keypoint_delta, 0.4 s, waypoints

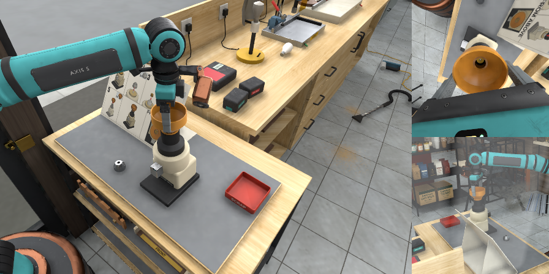R -86 491 605, 0 100 0, 0 0 100, 103. Camera 807, 3 69 73, 100 -4 0

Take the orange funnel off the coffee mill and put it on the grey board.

R505463490503501507499501491
